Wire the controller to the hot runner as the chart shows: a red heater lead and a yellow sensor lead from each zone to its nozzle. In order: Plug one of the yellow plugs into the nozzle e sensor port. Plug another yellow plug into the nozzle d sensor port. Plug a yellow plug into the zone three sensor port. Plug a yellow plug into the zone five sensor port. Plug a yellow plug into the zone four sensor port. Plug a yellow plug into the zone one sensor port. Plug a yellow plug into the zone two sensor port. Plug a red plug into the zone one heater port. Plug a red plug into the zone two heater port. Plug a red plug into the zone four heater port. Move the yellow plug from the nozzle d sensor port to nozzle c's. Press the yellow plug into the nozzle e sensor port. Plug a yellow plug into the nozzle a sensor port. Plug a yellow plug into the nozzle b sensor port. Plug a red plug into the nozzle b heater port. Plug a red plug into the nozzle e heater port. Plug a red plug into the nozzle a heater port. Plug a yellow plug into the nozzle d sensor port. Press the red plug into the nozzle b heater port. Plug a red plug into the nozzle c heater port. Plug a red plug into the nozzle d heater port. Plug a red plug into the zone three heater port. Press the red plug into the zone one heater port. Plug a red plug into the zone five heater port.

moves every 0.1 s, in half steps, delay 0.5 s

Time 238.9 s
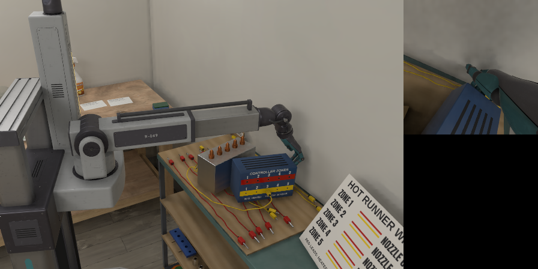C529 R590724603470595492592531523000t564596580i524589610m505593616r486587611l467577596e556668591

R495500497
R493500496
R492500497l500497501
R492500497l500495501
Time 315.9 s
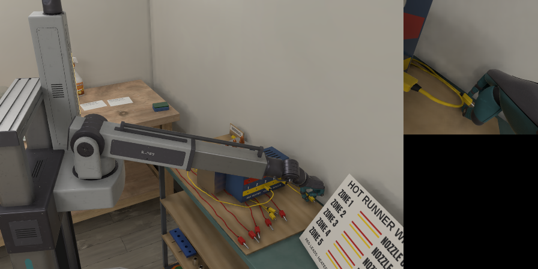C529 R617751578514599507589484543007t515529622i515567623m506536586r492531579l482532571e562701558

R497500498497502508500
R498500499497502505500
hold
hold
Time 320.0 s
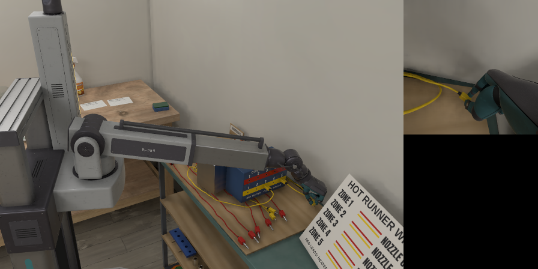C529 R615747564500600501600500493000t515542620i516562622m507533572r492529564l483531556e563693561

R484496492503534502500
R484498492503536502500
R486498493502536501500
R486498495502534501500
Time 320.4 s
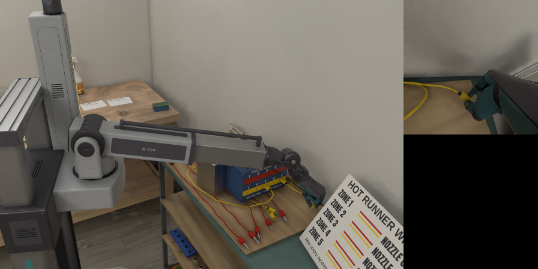C529 R613746559500600501595501470000t515542620i516562622m507533571r492529564l483531556e561692563

R485500497503534502500
R485500497503534502500
R487500498502534501500
R488500499501536503500
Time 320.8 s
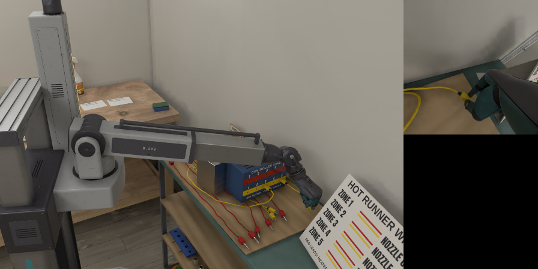C529 R609746557499600504582503442000t515542620i516562622m507533571r492529564l483531556e560691566

R488500499503536502500
R487500498502534501500
R486500500502534501500
R486502503502534501500
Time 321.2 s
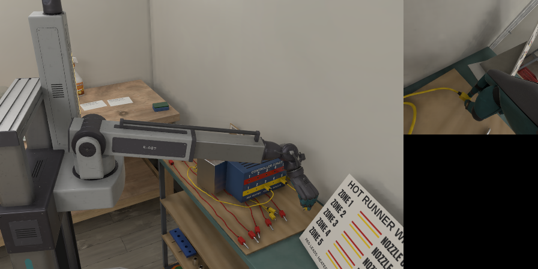C529 R606745557500600506564505423000t515542620i516562622m507533571r492529564l483531556e561691570

R485502504502534501500
R485504504502536501500
R487504505502536501500
R487504508500536500500
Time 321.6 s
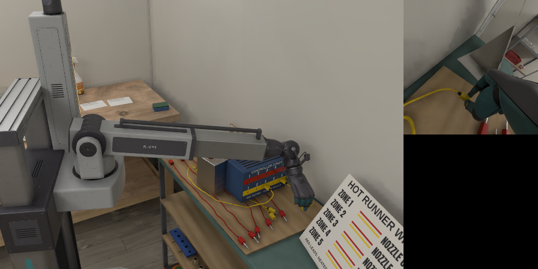C529 R603745557501600507544506410000t515542620i516562622m507533571r492529564l483531556e563691573

R487502508500534500500
R487502508502534501500
R488504511502534501500t509535476m500500499
R487504515502536501500
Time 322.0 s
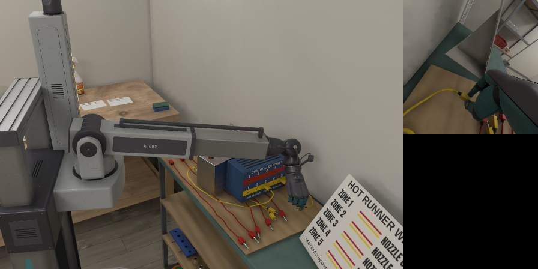C529 R600746558504600508515508401000t515542620i516562622m507533571r492529564l483531556e565691577

R488504518502536501500
R487504520502534501500
R487504520501534503500
R488506518501536503500
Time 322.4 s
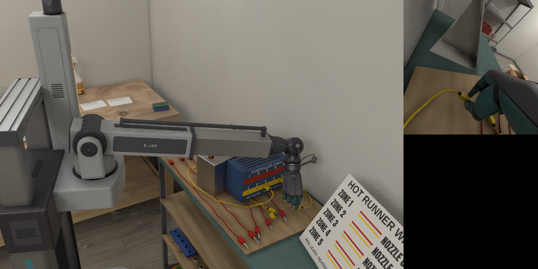C529 R597747560506599508488508401000t515542620i516562622m507533571r492529564l483531556e568691580

R490510515502534501500
R491512513502530501500
R493512507501518503500
R498512503
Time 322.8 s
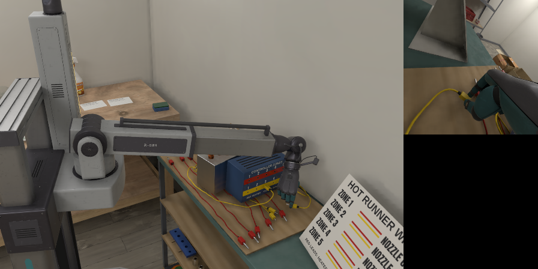C529 R594748564508599506462509408000t516541620i516562622m507533570r492529564l483531556e572692583

R500508500502500501500
hold
hold
hold
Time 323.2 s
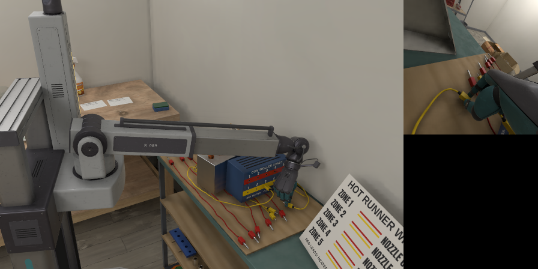C529 R591750568509599505441509420000t516541620i516562622m507533570r492529564l483531556e576694585

hold
hold
Rt504523488i505474490r500500499
Rt501504498i501495499r500500499
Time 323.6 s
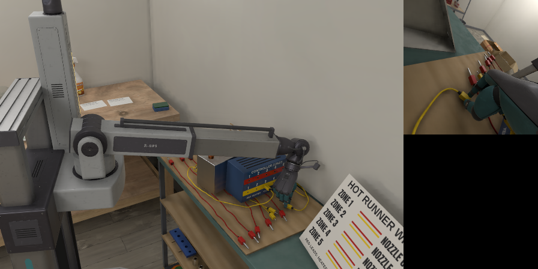C529 R591751568508600505441509420000t517541620i516562622m507533570r492529564l483531556e576695585

Rt500499500i500501500r499500500
Rr499500500
Ri500501500r500500499
Rt500500499r500500499
Rt500496499i500504500m500500501r500500501l500500501
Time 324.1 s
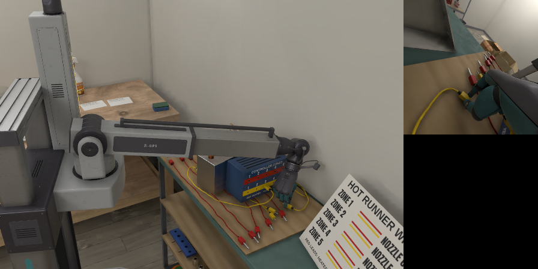C529 R591751568508600505441509420000t517541620i516562622m507533570r492529564l483531556e576695585

Rt500490500i500507500m500500506r500501505l500500502
Rt500488501i500508500m500501505r500501506l500500505
Rt499492502i499504501m500502510l500500507
Rm500501505r500502508l500500510
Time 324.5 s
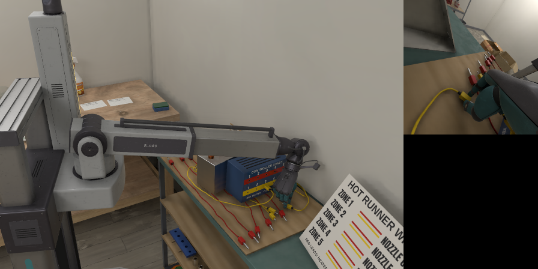C529 R591751568508600505441509420000t516539621i516565622m507533570r491529564l483531556e576695585

Ri499498500m500501504r500501503l500500506
Ri500497500m500501503r500501503
Ri500497500r499500502l500501502
Rm500501503
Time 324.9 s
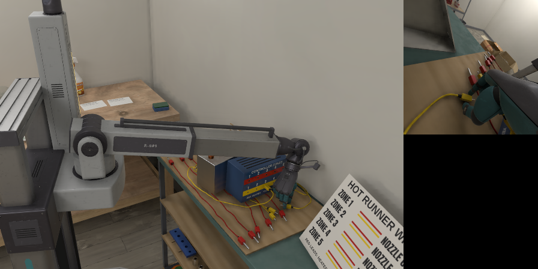C529 R591751568508600505441509420006t516531620i516571623m507533574r492530568l483531559e576695585

Rm499501503r500500502l500501502
R500498500m499501504l500501502
R500490500r500500501
R501482498l500500502
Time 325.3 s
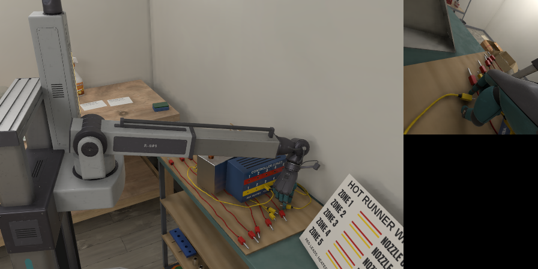C529 R591751568508600505441509420011t515527622i515571623m507534580r492531575l482531566e576695585

R501474498
R501472498500496500500i500499500
R501476498500482500500
R501482496500470500500i500499500
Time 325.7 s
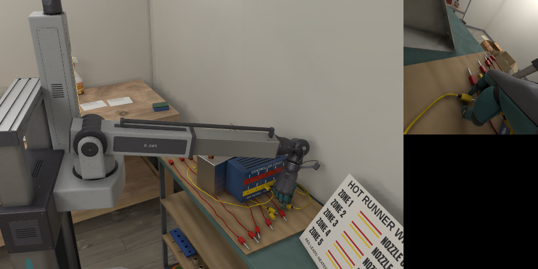C529 R591751568508600505441509420011t515527622i515570623m506535584r491531577l482532568e576695585

R502484494500464500500
R503484492500462500500
R503484492498464499500
R504484491498464499500
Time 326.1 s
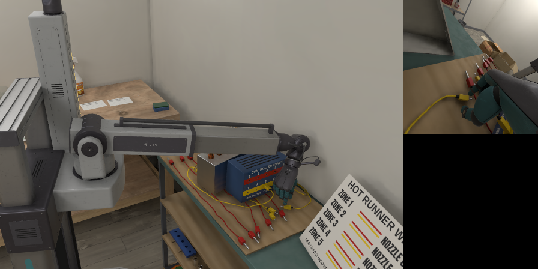C529 R591746568508600505442509419011t515527622i515569623m506536586r491531578l482532570e576691586

R502486489498464499500
R502490489497462501500
R503492492499464502500
R502494494500464500500
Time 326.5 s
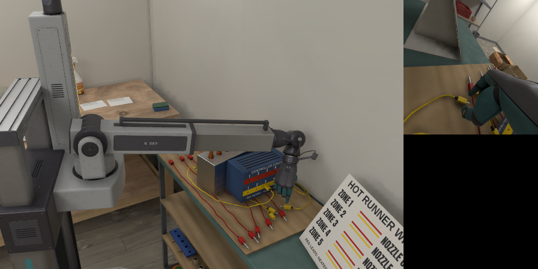C529 R591742567506600507464509407010t515527622i515568623m506536586r491531578l482532570e570687586

R501496496499464497500
R502498497499464497500
R502498497499464497500
R502500497499464497500
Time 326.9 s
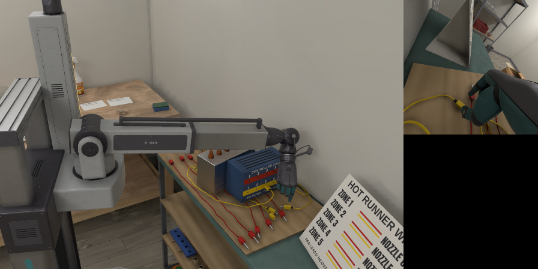C529 R592739565504600507492508401010t515527622i515568623m506536586r491531578l482532570e564685585

R502500497501464496500
R501498498502462497500
R501498498502462497500
R501498498501464496500
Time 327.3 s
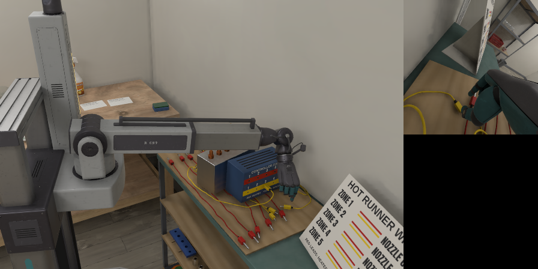C529 R592738565502600508519507402010t515527622i515568623m506536586r491531578l482532570e558684582

R501500498499464497500
R502500497499464497500
R502498497501464496500
R501498498502464497500
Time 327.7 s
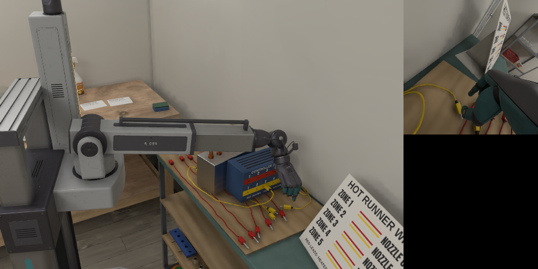C529 R592738564502600509546507412010t515527622i515568623m506536586r491531578l482532570e551684578

R501500498502464497500
R501500498502468497500
R501500498501482498500
hold
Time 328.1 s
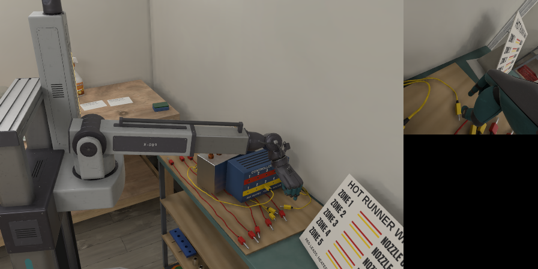C529 R593738564501600509569505428010t515527622i515568623m506536586r491531578l482532570e545684574

R501500498500500500500
hold
R501500498500496500500
R501500498501482498500
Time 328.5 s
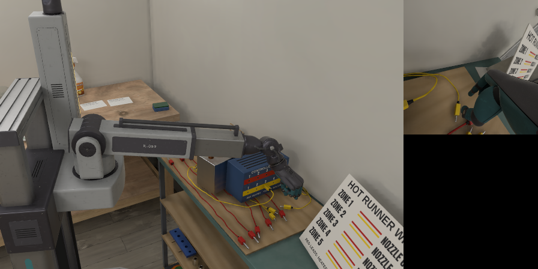C529 R593738564501599510586504449010t515527622i515568623m506536586r491531578l482532570e542684568

R501500498499468497500
R501500498499464497500
R503500499501462498500
R503500499502462497500
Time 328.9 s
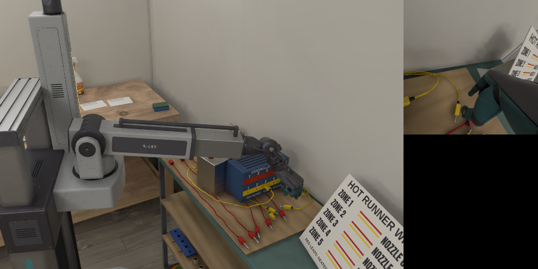C529 R593738564501600510587504452010t515527622i515568623m506536586r491531578l482532570e541684567

R503500499502464497500
R503500499501464498500
R501500498503462499500
R500502500503464502500
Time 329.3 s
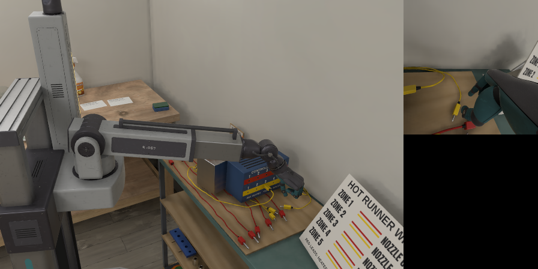C529 R593738564500600510596502473010t515527622i515568623m506536586r491531578l482532570e540685562

R503502499503464502500
R503502499503462502500
R503504499503462502500
R503504499503464502500
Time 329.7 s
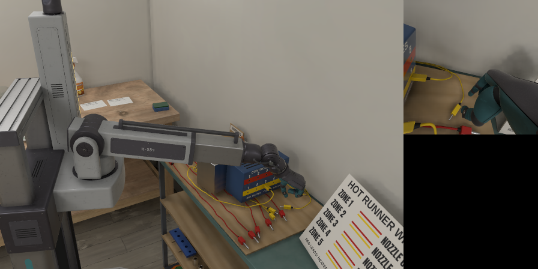C529 R593738564499599510600501501010t515527622i515568623m506536586r491531578l482532570e541685555

R502504501503464502500
R500506500503462502500
R500506500503462502500
R502506501505464503500
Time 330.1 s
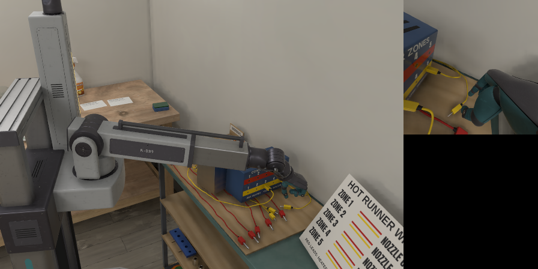C529 R593738564495599511596502530010t515527622i515568623m506536586r491531578l482532570e545685549

R502508501505464503500
R502508501503464502500
R502508501502464504500
R502508501502464504500
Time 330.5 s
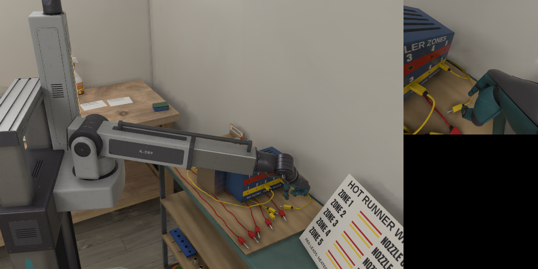C529 R593739564490599511583502555010t515527622i515568623m506536586r491531578l482532570e551686543

R502508501503464502500
R501508503503462502500
R501508503503466502500
R501506503501474503500
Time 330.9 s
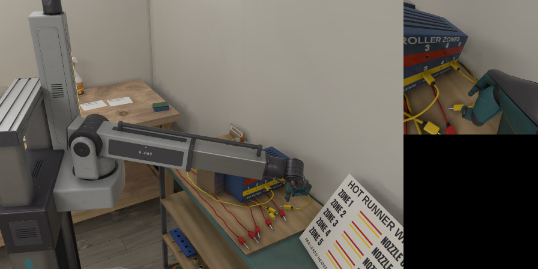C529 R593741565486598510565501576010t515527622i515568623m506536586r491531578l482532570e559688539

R502504501501484503500
R500500500502492501500
R500500500
hold
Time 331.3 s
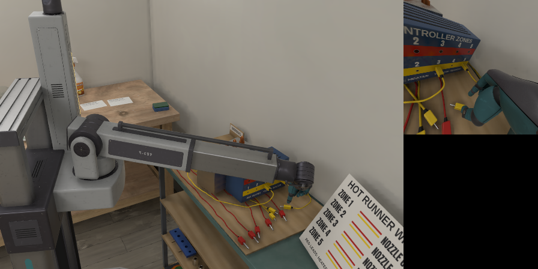C529 R593742565482598507541501591010t515527622i515568623m506536586r491531578l482532570e568690537

hold
R501504498501500503500
R502506497501498503500
R502504497
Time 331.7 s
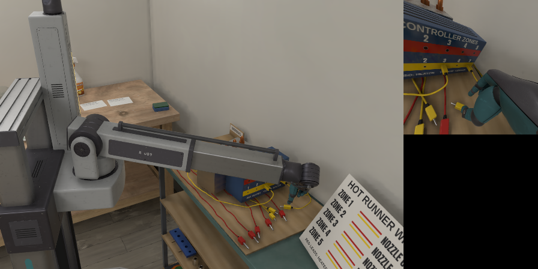C529 R593743566480598506531500595010t515527622i515568623m506536586r491531578l482532570e573691537

R501502498
hold
R500500500
hold
hold
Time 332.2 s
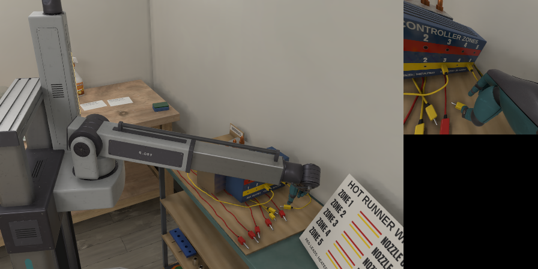C529 R593744566479598506530500595010t515527622i515568623m506536586r491531578l482532570e574692537

Rt500503500i501495500
Rt500505500i501494499
Ri501494499
Rt500505500
Rt500504500i500502500
Rt500504500i499503501
Rt500504500
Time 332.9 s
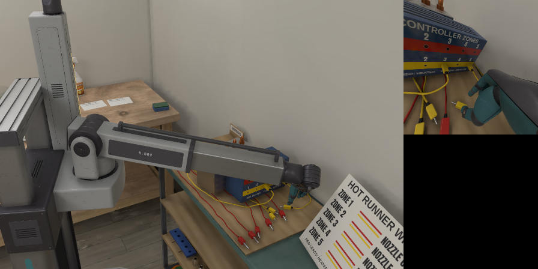C529 R593744565479598506530500595009t515528622i515567623m506536586r491531578l482532570e574693537

Rt499504500
Rt499504500i500498500
Rt500504500i501496499
Rt500504500i501495499
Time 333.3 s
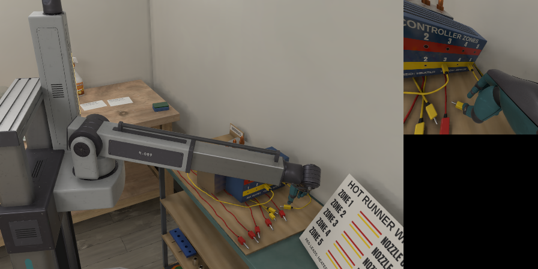C529 R593744565479598506530500595001t515533622i516562622m506536586r491531578l482532570e574693537

Rt500505500i500498500
Ri499503501
hold
Rt500504499i500499500
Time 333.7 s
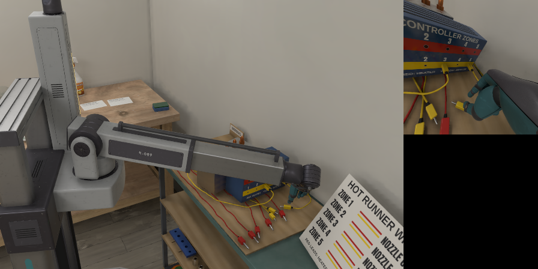C529 R593744565479598506530500595000t515538622i515564622m506536586r491531578l482532570e574693537

Ri501496499
Ri501495499
hold
Ri499504501
hold
Ri499503501
Ri500498500
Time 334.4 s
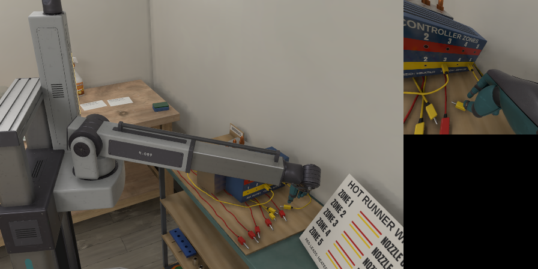C529 R593744565479598506530500595000t515540623i516561622m506537587r491531578l482532570e574693537

Ri501496499
Ri501495499
hold
Ri499504501
Ri499504501
Ri499500500
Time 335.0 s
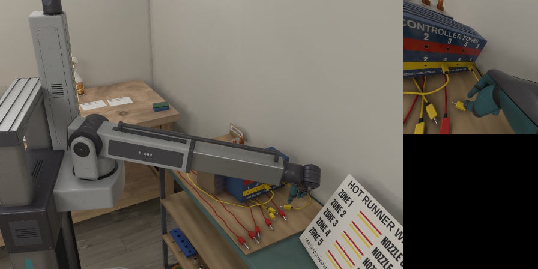C529 R593744565479598506530500595000t516540623i516562622m506537587r491531578l482532570e574693537

Ri501496499
hold
Ri500497499
Ri499503501
Ri499507502
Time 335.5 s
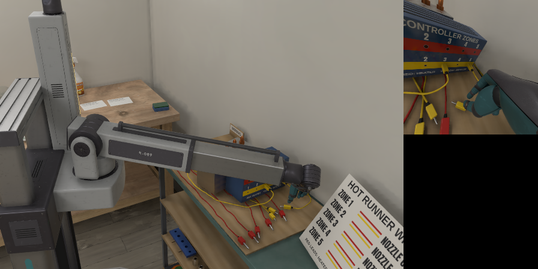C529 R593744565479598506530500595000t516540623i516562622m506537587r491531578l482532570e574693537

Ri499506501
Ri500499500
hold
Ri500501500
Ri500499500
Ri501496499
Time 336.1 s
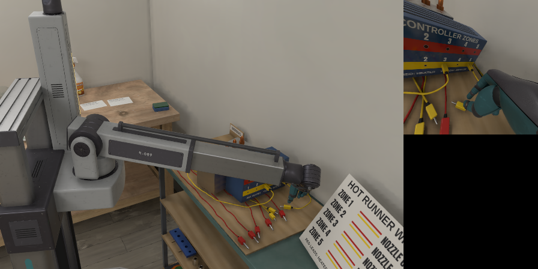C529 R593744565479598506530500595000t516541623i516560622m506537587r491531578l482532570e574693537

Ri500497499
Ri500497499
Ri499505501
Ri499506501
hold
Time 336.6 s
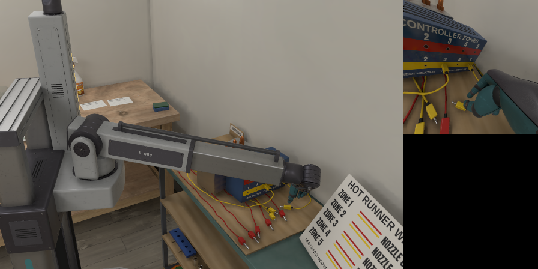C529 R593744565479598506530500595000t516541623i516562622m506537587r491531578l482532570e574693537

hold
Ri500502501
Ri500502501
Ri500501500
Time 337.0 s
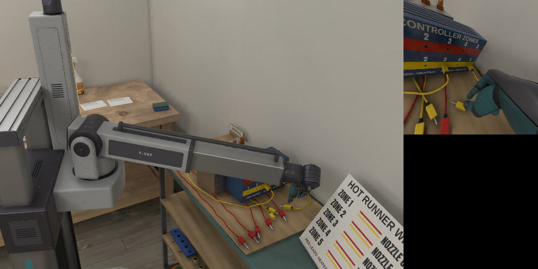C529 R593744565479598506530500595000t516541623i516560622m506537587r491531578l482532570e574693537

Ri500498500
hold
Ri500499500
Ri500498500
Ri500496499
Ri501495499
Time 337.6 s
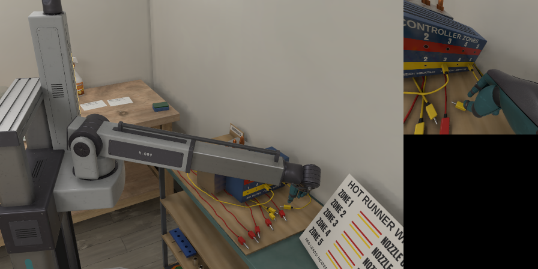C529 R593744565479598506530500595000t516541623i516565623m506537587r491531578l482532570e574693537

Rt499495499i500498500
R501502498t499492499i499503501
R501504496t500489499i499507501
R502508494t500490500i499508501
R502510494
R501510496502502501500
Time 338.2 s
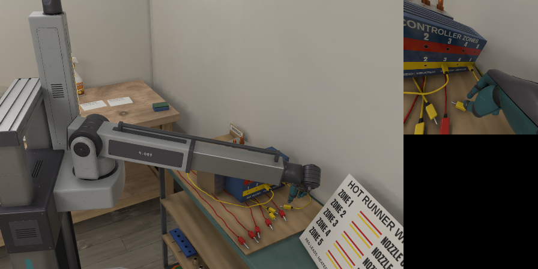C529 R593744565479598506530500595000t516541623i516560622m506537587r491531578l482532570e574693537

R501510496
R499510497
R500512500
R500512500
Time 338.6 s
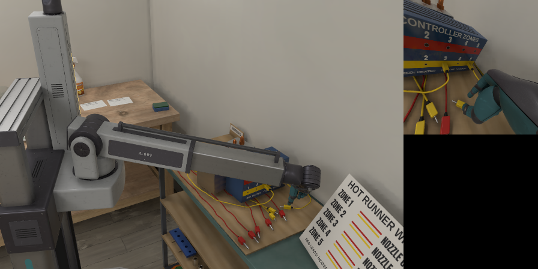C529 R593745565479598506530500595003t515532622i516564622m506536586r491531578l482532570e574693536

R500510500
R500510500
R500512500
R500510500
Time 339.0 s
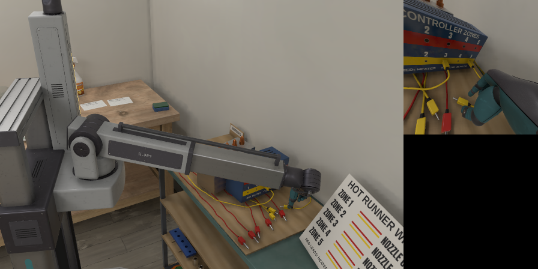C529 R593747564479597507531500595010t515527622i515568623m506536586r491531578l482532570e574696535

R500506500
hold
hold
Rt500503500i500497500
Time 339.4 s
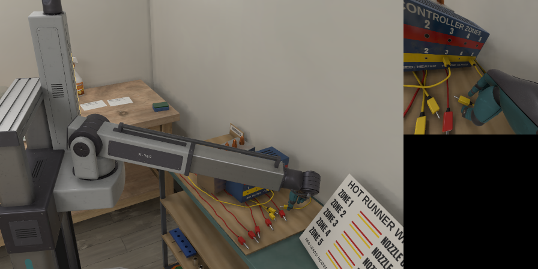C529 R593750564479597507531500595010t515527622i515568623m506536586r491531578l482532570e574698536

Rt500506499i501494499
Rt500506499
Rt500505500
Rt500503500i500501500
Rt500503500i499503500
Rt500504500i499503501
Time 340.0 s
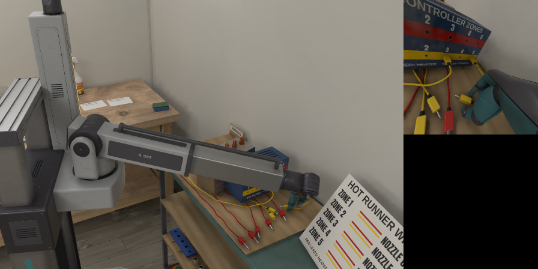C529 R593751564479597507531500595009t515528622i515567623m506536586r491531578l482532570e574699536

hold
Rt500504500
Rt500504500i500497500
Rt500504500i501496499
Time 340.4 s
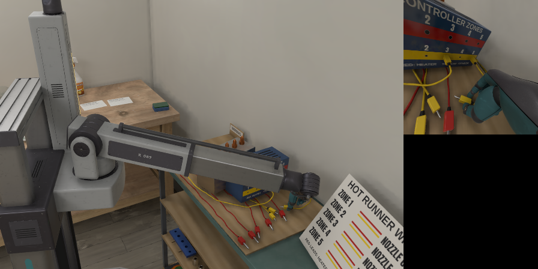C529 R593751564479597507531500595000t515534622i516562622m506536586r491531578l482532570e574699536

Rt500499500i500498500
Rt501514494i502486497m500500499r500500498l501500499
Rt504530483i505470489m501498496r500499496l501499497
Rt507541471i509457478l502499496
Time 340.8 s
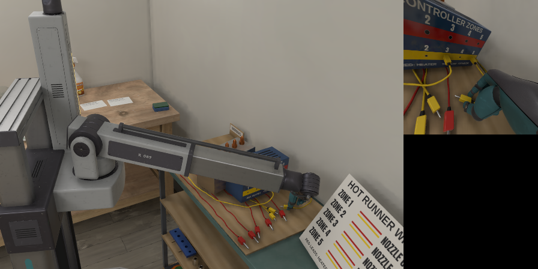C529 R593751564479597507531500595000t515538622i515565623m506536586r491531578l482532570e574699536

Rt507540472m500498496r500499496l502499496
Rt507540472i508458477m500498496r500499496l502500496
Rm500498496r500499496l501499496
Rm500498496r500499496l501499496
